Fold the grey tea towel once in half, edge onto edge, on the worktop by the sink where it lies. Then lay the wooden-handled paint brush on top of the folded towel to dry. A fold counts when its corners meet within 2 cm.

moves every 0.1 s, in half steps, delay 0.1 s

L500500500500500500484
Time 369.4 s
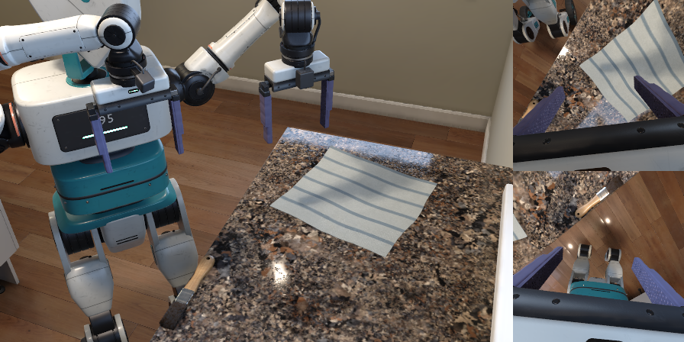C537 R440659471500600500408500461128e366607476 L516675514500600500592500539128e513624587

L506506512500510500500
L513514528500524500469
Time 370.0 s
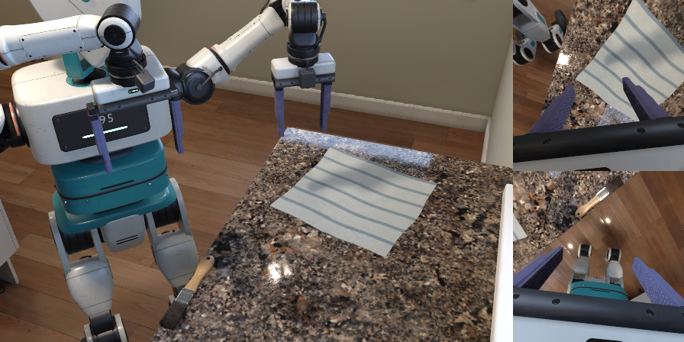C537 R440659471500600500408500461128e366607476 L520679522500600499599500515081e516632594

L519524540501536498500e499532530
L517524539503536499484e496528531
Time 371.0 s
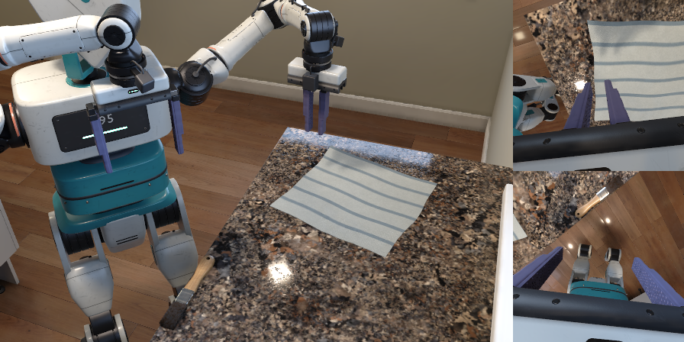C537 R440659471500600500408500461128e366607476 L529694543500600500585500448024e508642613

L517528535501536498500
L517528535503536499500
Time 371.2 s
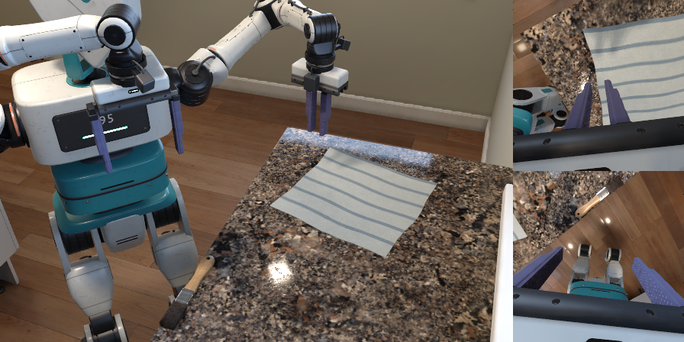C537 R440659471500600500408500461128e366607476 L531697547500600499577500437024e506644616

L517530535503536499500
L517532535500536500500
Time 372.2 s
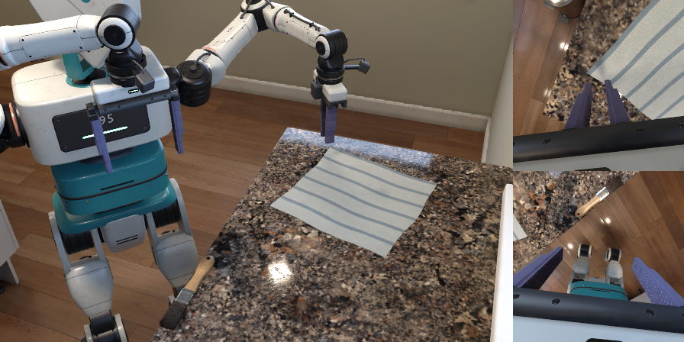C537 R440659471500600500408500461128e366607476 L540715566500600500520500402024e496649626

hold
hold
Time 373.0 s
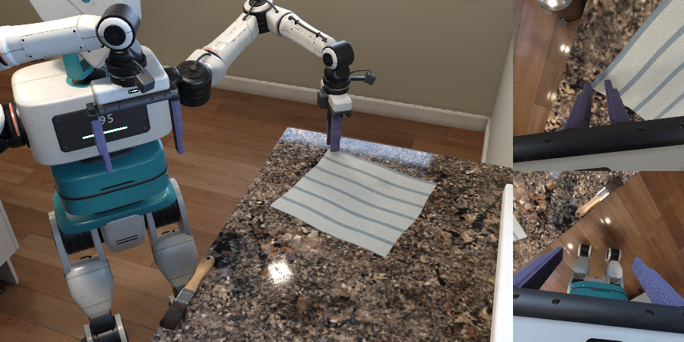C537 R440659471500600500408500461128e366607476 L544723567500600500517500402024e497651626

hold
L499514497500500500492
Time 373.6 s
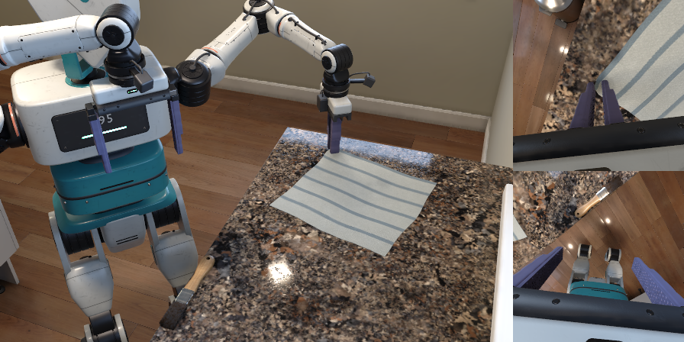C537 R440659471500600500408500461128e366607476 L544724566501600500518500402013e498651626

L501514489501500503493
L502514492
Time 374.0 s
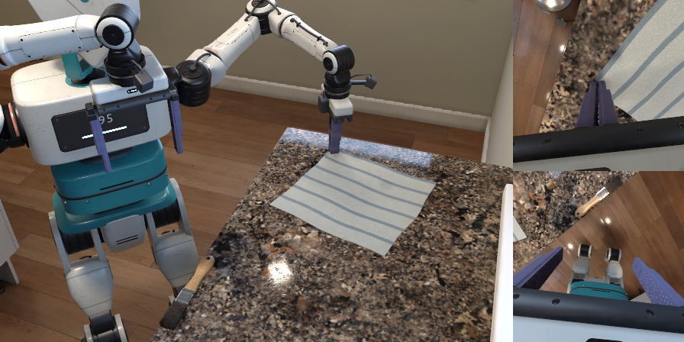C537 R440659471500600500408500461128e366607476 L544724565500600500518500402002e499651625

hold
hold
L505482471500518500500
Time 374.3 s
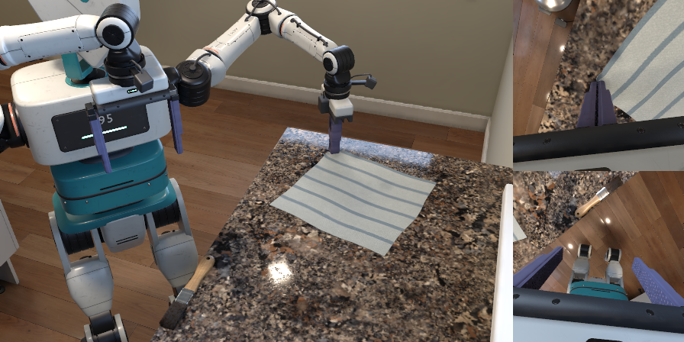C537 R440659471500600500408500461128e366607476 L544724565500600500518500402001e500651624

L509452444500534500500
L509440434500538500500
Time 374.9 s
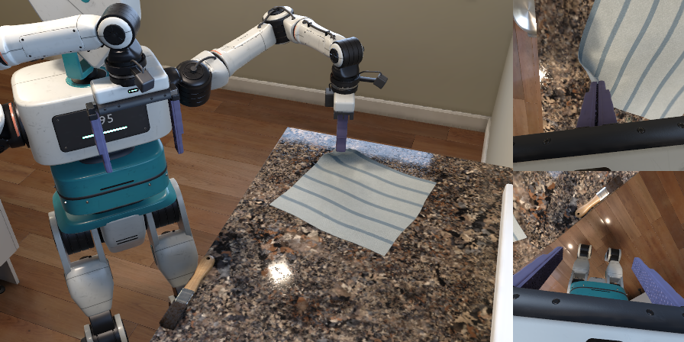C537 R440659471500600500408500461128e366607476 L547711547500600500485500401001e513655613

L497480419500534500500
L486478422500534500500
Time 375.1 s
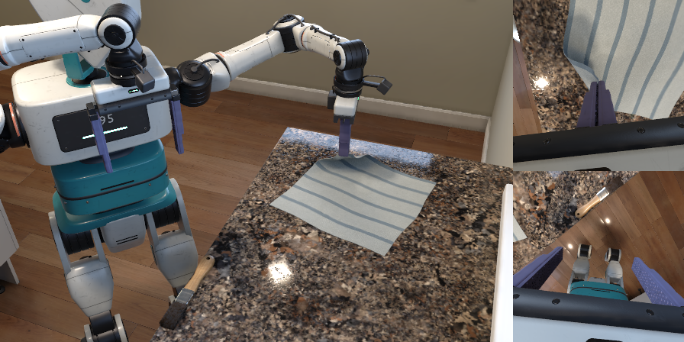C537 R440659471500600500408500461128e366607476 L547709538500600500472500404001e519658605

L477476432498534499500
L478478452498526499500
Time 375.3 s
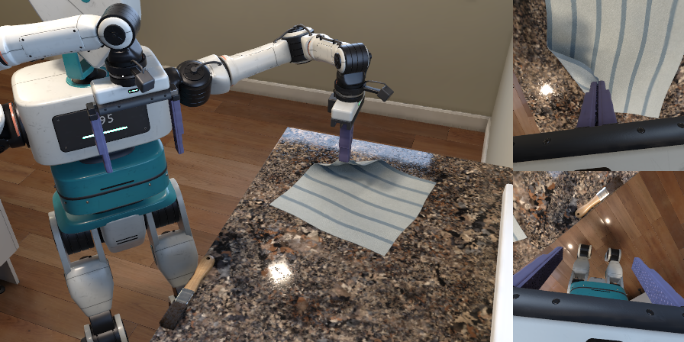C537 R440659471500600500408500461128e366607476 L546706530500600501459500409001e524663597

L480486473500516500500
L482492482500512500500
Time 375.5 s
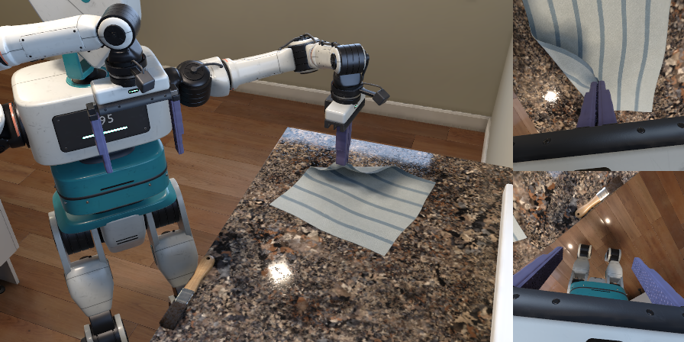C537 R440659471500600500408500461128e366607476 L543704524500600500450500414001e527666591

L482492482500512500500e505502485
Re499496497 L483490481499510502500e505492485
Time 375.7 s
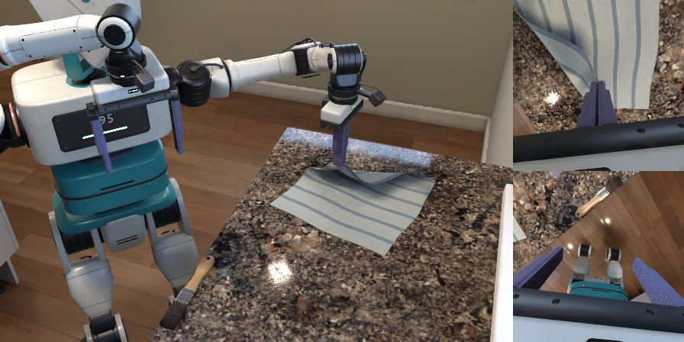C537 R440659471500600500408500461128e366607476 L541703522500600500446500416001e528667588

Re499502497 L481490480499510502500e504488486
Re501506498 L461482475500520500500e504484482
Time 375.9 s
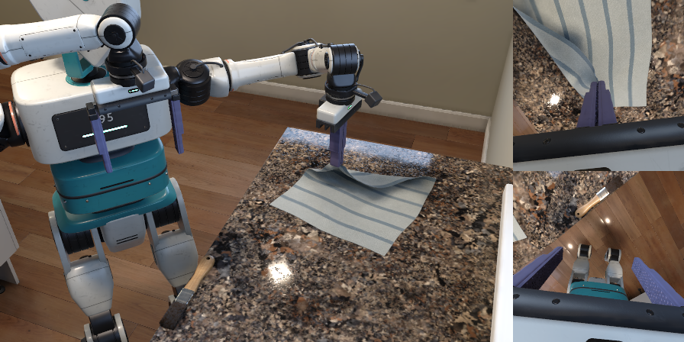C537 R440659471500600500408500461128e366606475 L539702520500600500443500418001e528667587

L438472468500532500500e504478473
L419472466500540500500e506476468
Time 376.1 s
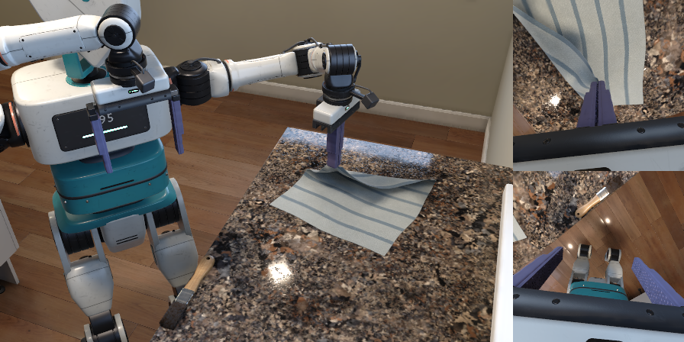C537 R440659471500600500408500461128e366607475 L537701518500600500439500421001e529666585

L418484468500540500500e505476467
L422502469500536500500
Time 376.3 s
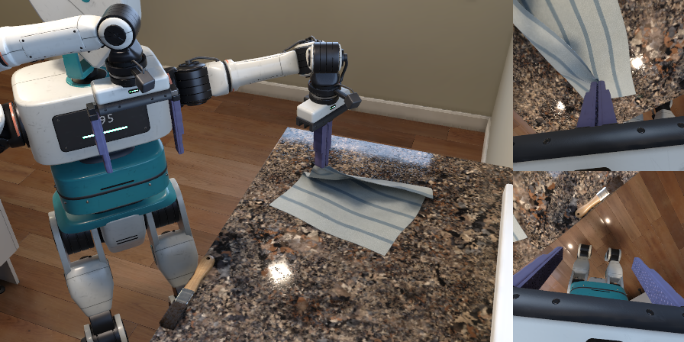C537 R440659471500600500408500461128e367607475 L528697514500600500427500431001e530663581

L424512473500534500500
L448512484499524502500
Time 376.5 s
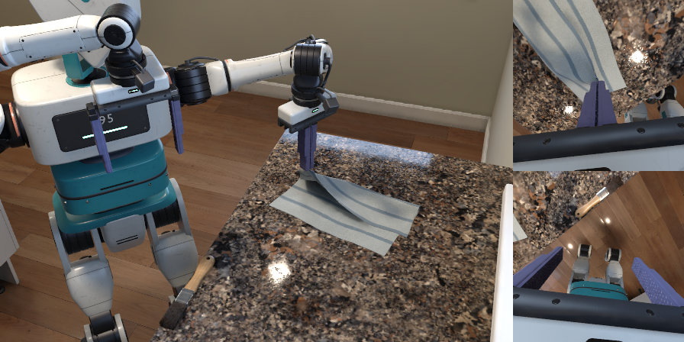C537 R440659471500600500408500461128e367607475 L519697510501600500419501442001e530661578

L480506495
hold
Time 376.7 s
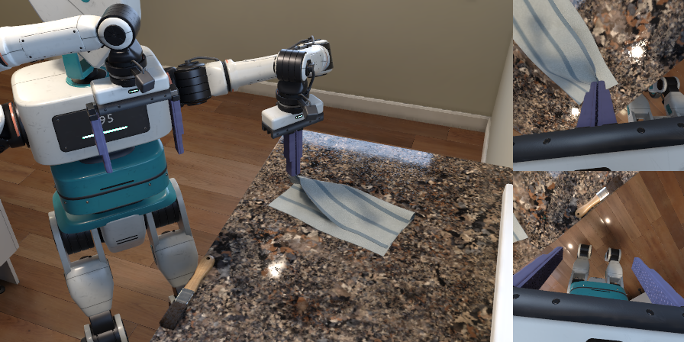C537 R440659471500600500408500461128e367607475 L513699508501600500413501450001e531660575

L500500500
hold
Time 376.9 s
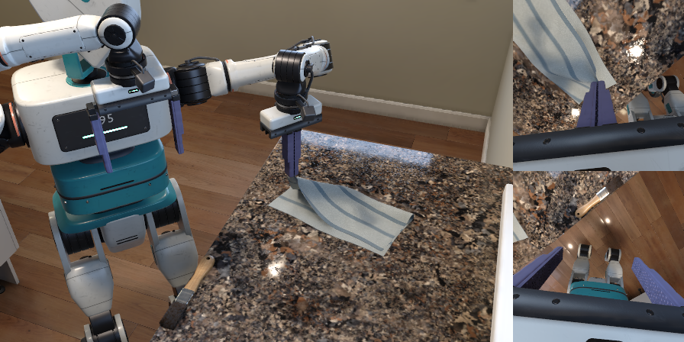C537 R440659471500600500408500461128e366607475 L513699508500600500413500451001e531660576

hold
hold
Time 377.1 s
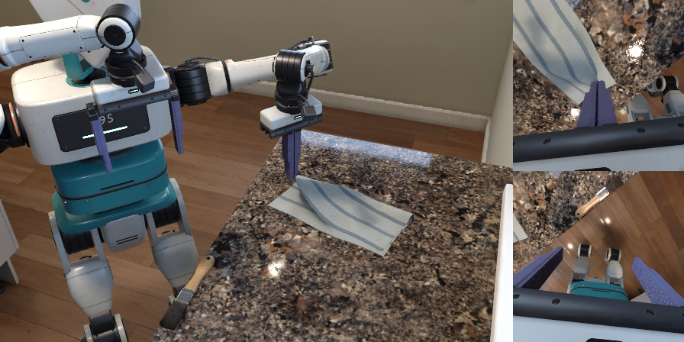C537 R440659471500600500408500461128e366607475 L513699508500600500413500451001e531660576

hold
hold
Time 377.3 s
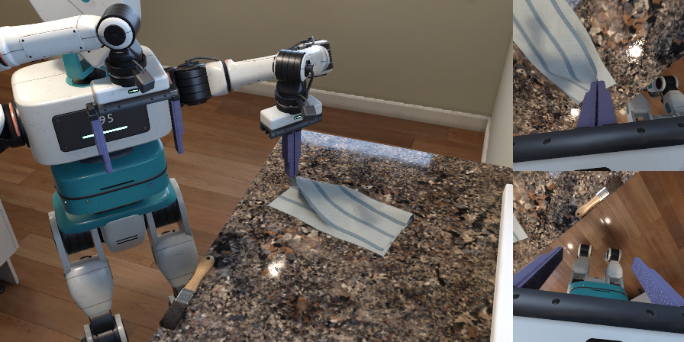C537 R440659471500600500408500461128e366607475 L513699508500600500413500451001e531660576

hold
hold
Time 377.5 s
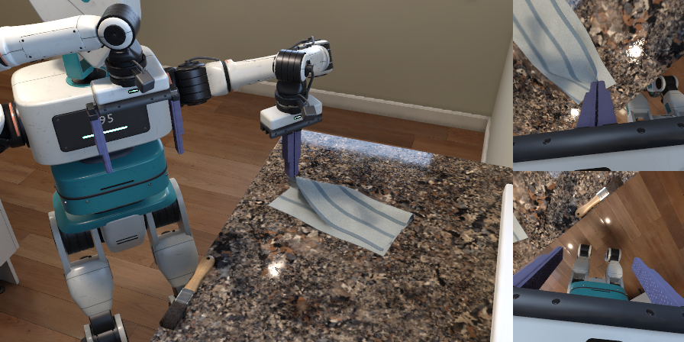C537 R440659471500600500408500461128e366607475 L513699508500600500413500451001e531660576

hold
hold
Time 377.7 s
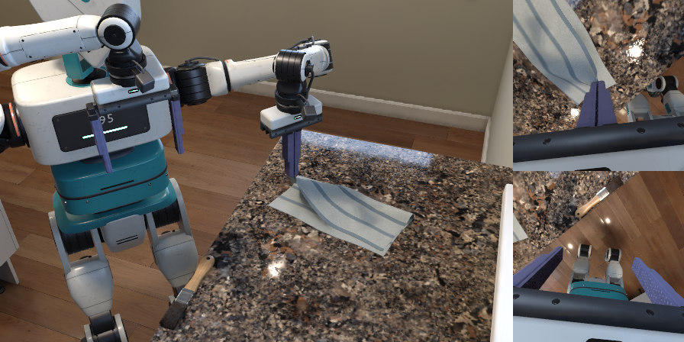C537 R440659471500600500408500461128e366607475 L513699508500600500413500451001e531660576

hold
hold
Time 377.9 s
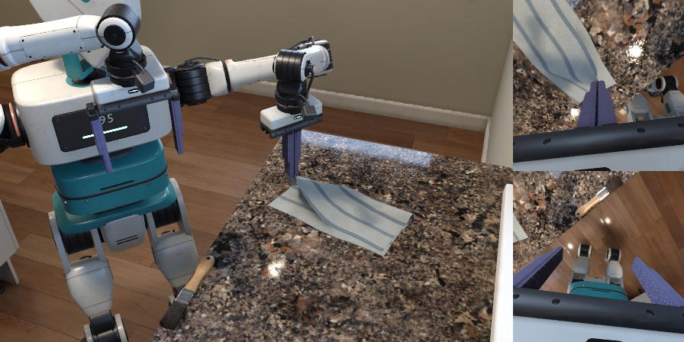C537 R440659471500600500408500461128e366607475 L513699508500600500413500451001e531660576

hold
hold
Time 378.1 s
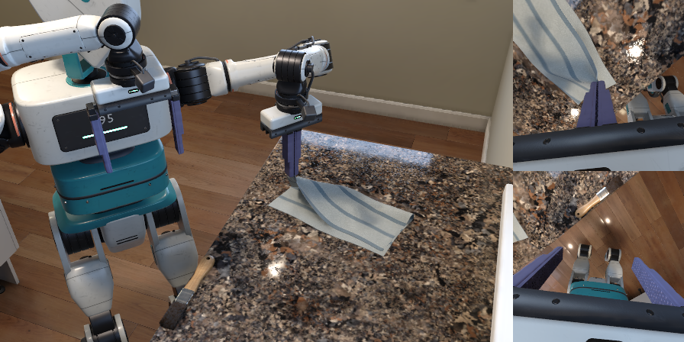C537 R440659471500600500408500461128e366607475 L513699508500600500413500451001e531660576

hold
hold
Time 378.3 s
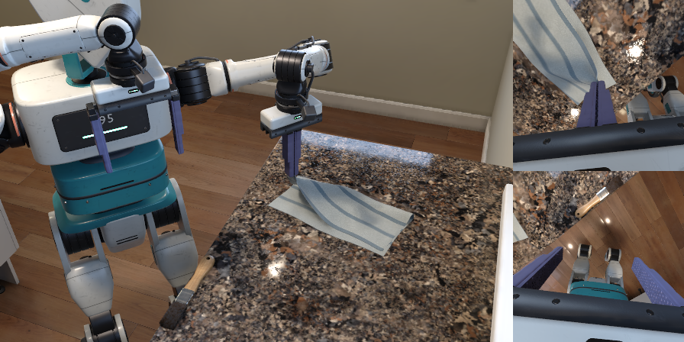C537 R440659471500600500408500461128e366607475 L513699508500600500413500451001e531660576

hold
hold
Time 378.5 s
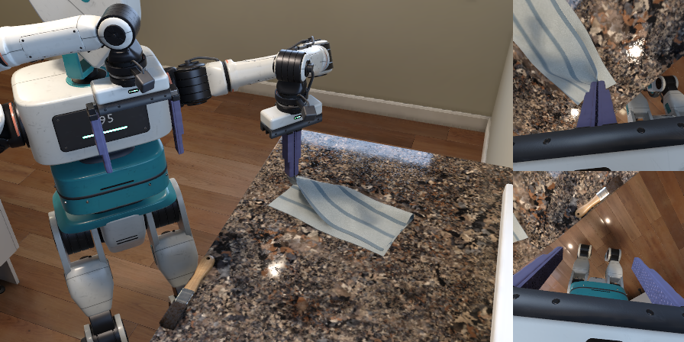C537 R440659471500600500408500461128e366607475 L513699508500600500413500451001e531660576

hold
L484530501500512500500
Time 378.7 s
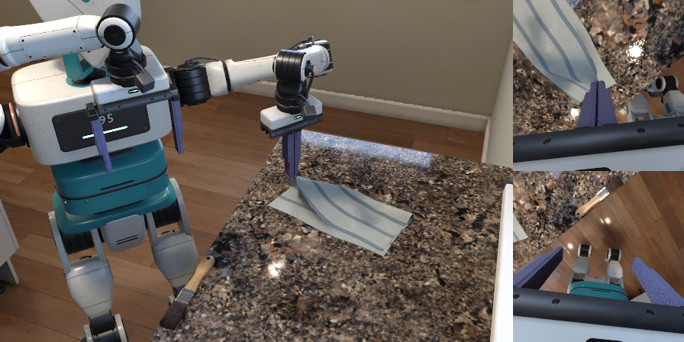C537 R440659471500600500408500461128e366607475 L513699508500600500413500451001e531660576

L470560503500524500500
L471568506500526500500
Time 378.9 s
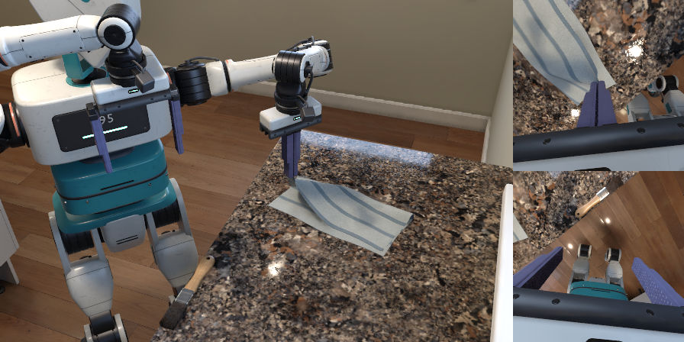C537 R440659471500600500408500461128e366607475 L511701508500600500411500454001e531661576

L479560508500524500500
L484552510500520500500
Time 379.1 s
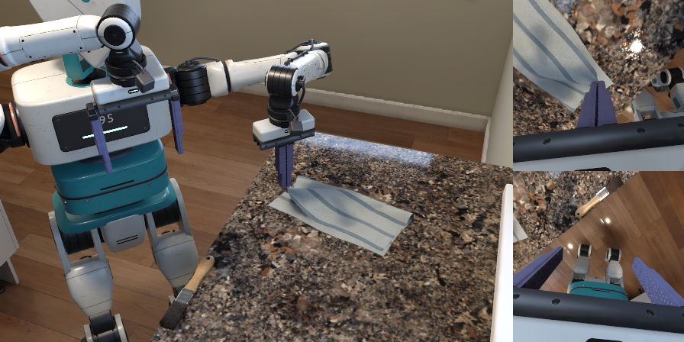C537 R440659471500600500408500461128e366607475 L508709509500600500407500463001e530663577

L487548509500518500500
L491542509500516500500
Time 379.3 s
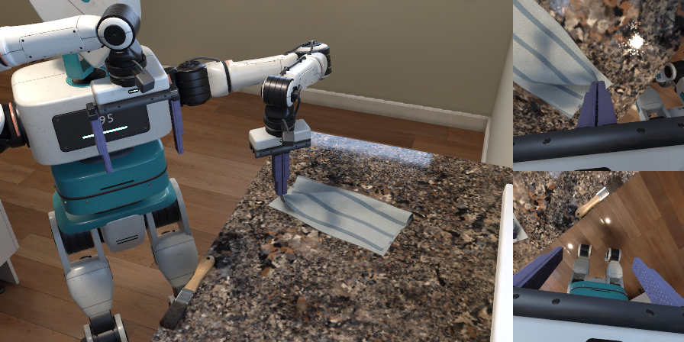C537 R440659471500600500408500461128e366607475 L506715510500600500405500470001e530664579

L494534508499512502500
L497520505499508502500
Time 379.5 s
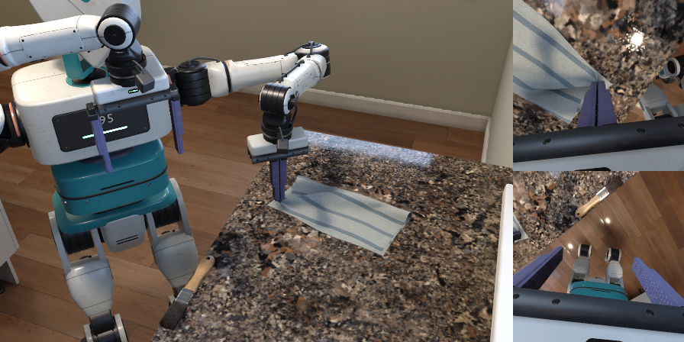C537 R440659471500600500408500461128e366607475 L505720511500600500403501476001e530665580

hold
L500500500
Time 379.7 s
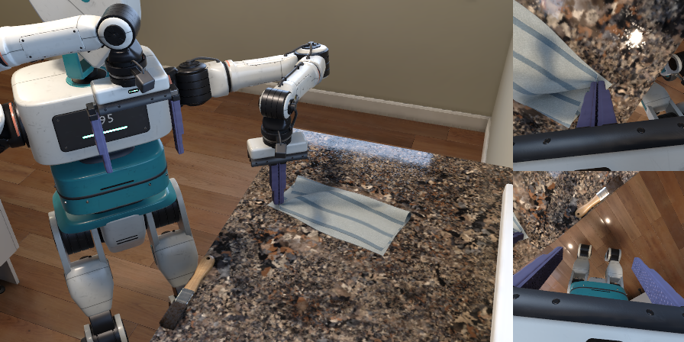C537 R440659471500600500408500461128e366607475 L505722512500600500402500479001e530666582

hold
L500500500500500500529
hold
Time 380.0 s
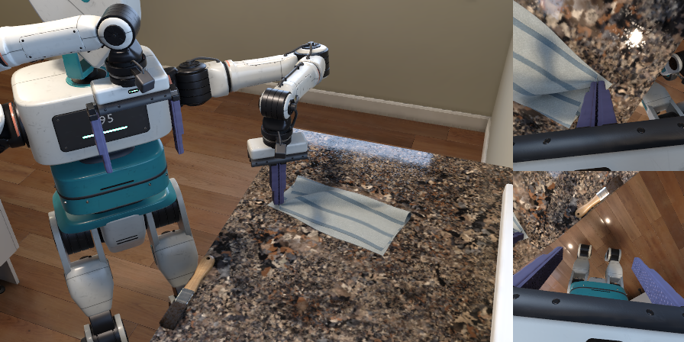C537 R440659471500600500408500461128e366607475 L505722512500600500402500480001e530666582

hold
hold
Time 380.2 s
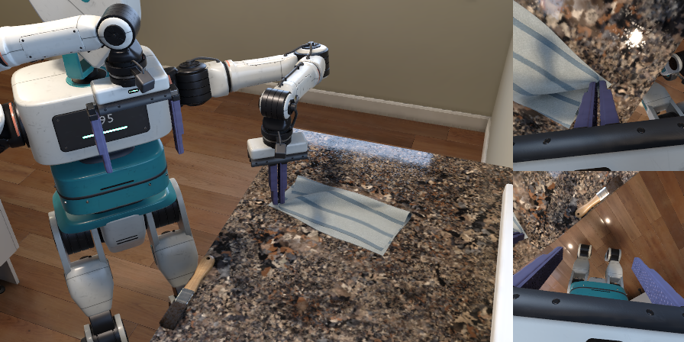C537 R440659471500600500408500461128e366607475 L505722512500600500402500480016e530666582

L498500499
L487504498
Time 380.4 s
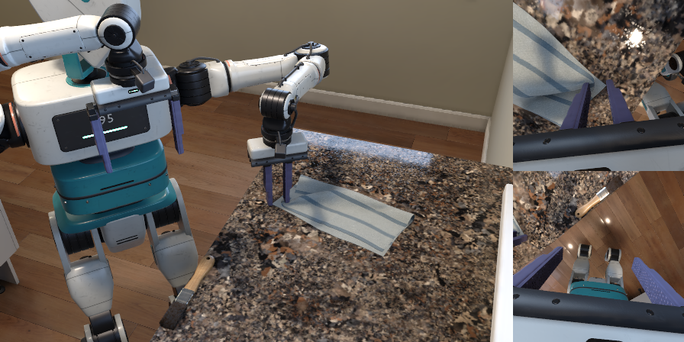C537 R440659471500600500408500461128e366607475 L505722512500600500402500480030e530666582

L476508495
L472506493
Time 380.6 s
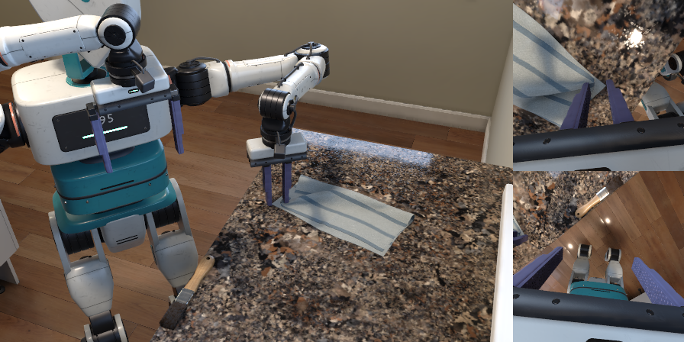C537 R440659471500600500408500461128e366607475 L504723512500600500402500480030e530666581

L474502494
L473502496
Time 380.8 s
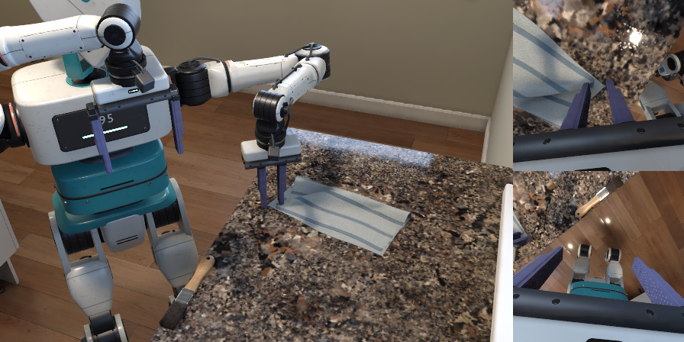C537 R440659471500600500408500461128e366607475 L501723511500600500402500480030e530666579

L471500495500500500500
L474488494
